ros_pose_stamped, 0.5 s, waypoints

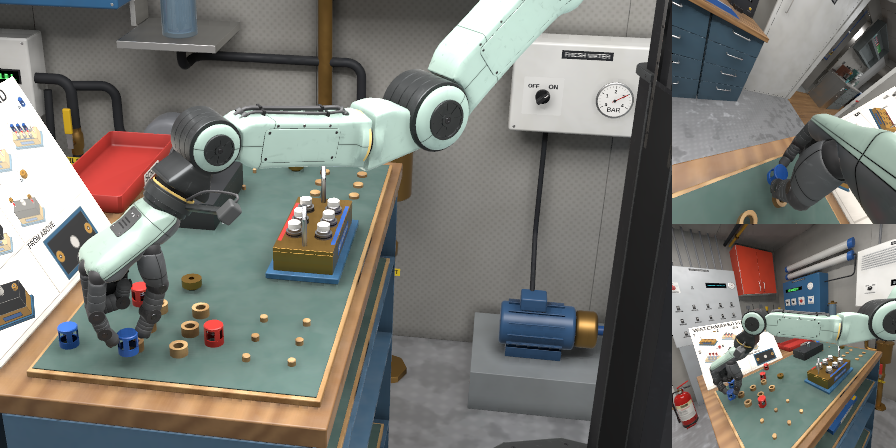R 786 342 61, 2 1 -100, 93 36 2, 9, tips 19 36 148, 21 76 150, 8 53 84, -13 49 74. Base. Camera 672 1443 720, -12 -90 -43, -99 13 1
pose: {position: {x: 0.7857, y: 0.3416, z: 0.0606}, orientation: {x: 0.566, y: 0.824, z: 0.008, w: 0.005}}
gripper: {position: 0.0089}
thumb: {thumb_x: 0.0195, thumb_y: 0.0364, thumb_z: 0.1482}
index: {index_x: 0.0207, index_y: 0.0763, index_z: 0.1496}
middle: {middle_x: 0.0083, middle_y: 0.0526, middle_z: 0.0838}
ring: {ring_x: -0.0134, ring_y: 0.0485, ring_z: 0.0743}
base: {forward: 0.0000, left: 0.0000, turn_left: 0.000}

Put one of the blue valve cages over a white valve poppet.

pose: {position: {x: 0.7303, y: 0.2830, z: 0.1003}, orientation: {x: 0.566, y: 0.825, z: 0.006, w: 0.004}}
gripper: {position: 0.0000}
thumb: {thumb_x: 0.0205, thumb_y: 0.0464, thumb_z: 0.1462}
index: {index_x: 0.0217, index_y: 0.0681, index_z: 0.1471}
middle: {middle_x: 0.0084, middle_y: 0.0527, middle_z: 0.0768}
ring: {ring_x: -0.0134, ring_y: 0.0504, ring_z: 0.0683}
